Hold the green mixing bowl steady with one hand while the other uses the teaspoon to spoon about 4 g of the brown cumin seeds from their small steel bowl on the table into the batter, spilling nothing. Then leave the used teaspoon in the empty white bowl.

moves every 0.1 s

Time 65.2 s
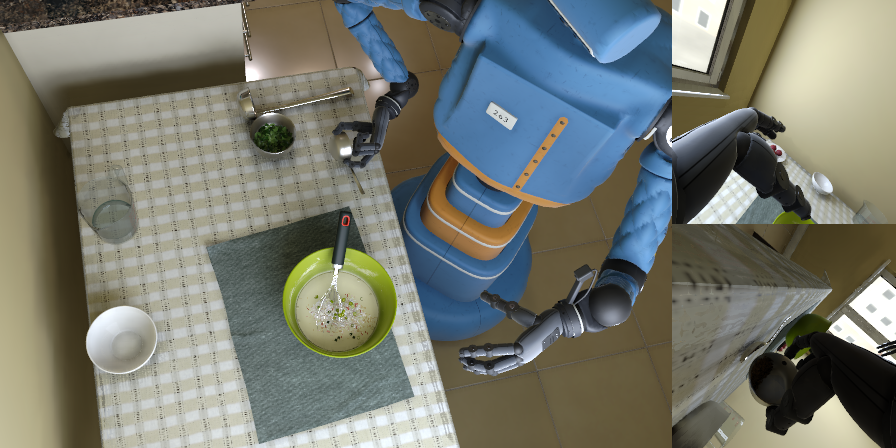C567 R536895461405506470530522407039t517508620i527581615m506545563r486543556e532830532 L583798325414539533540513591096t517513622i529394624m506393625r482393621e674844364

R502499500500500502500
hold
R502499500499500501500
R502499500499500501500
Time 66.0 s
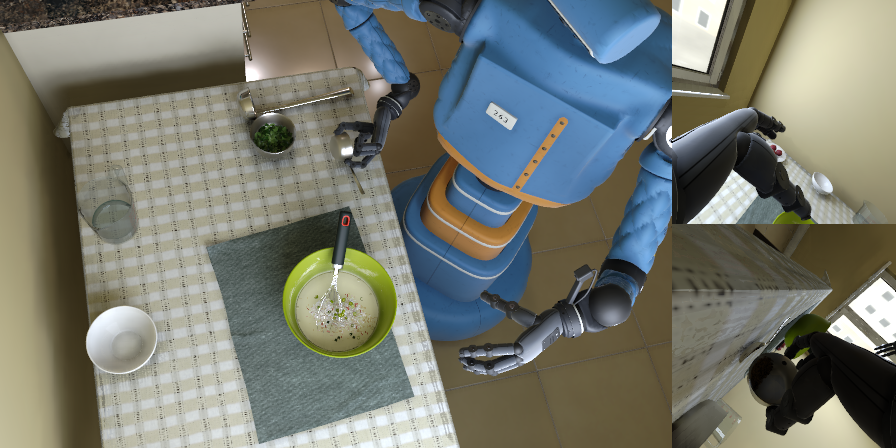C567 R536895461405503470530522407039t517508620i527581615m506545563r486543556e532831531 L583799325414539533540513591096t517513622i529394624m506393625r482393621e674844363

hold
R501499500501500501500
R501499500502500501500
R501499499504501501500
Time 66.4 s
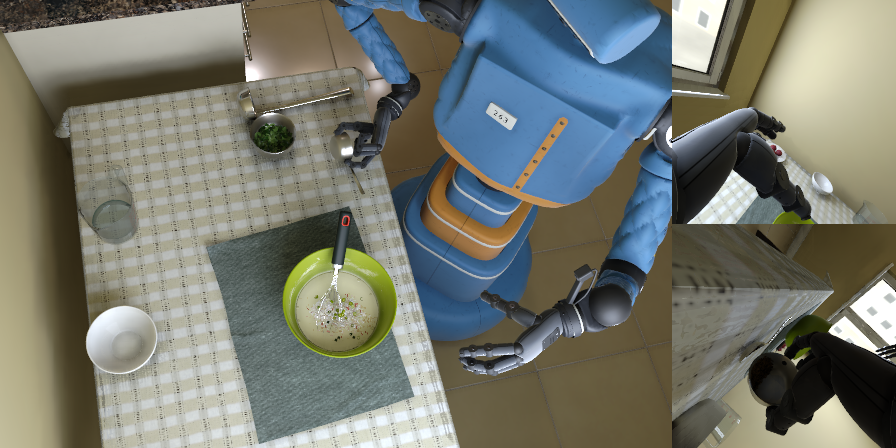C567 R536895461405502470529525408039t517508620i527581615m506545563r486543556e532831531 L583798325414539533540513591096t517513622i529394624m506393625r482393621e674844363

R500500499506501501500
R501500499506501502500
R501499500505501502500
R501499500504501501500
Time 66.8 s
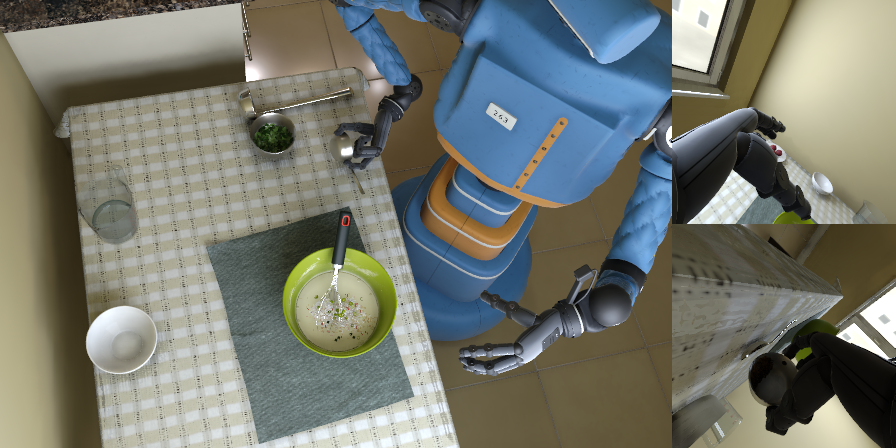C567 R536896461404502472527533410039t517508620i527581615m506545563r486543556e533832531 L583798325414539533540513591096t517513622i529394624m506393625r482393621e674844363

R500499500503501501500
hold
R501499500t502511500
hold
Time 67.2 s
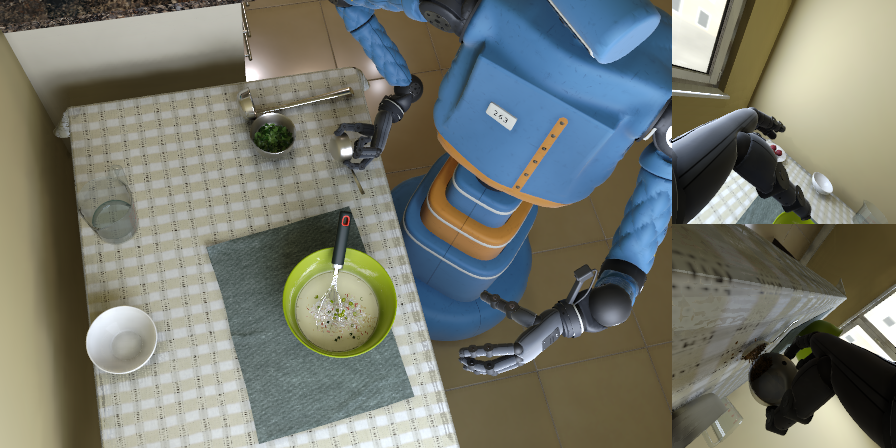C567 R536896460404502473526535410039t517508620i527581615m506545563r486543556e533832531 L583798325414539533540513591096t517513622i529394624m506393625r482393621e674844363

hold
hold
hold
hold
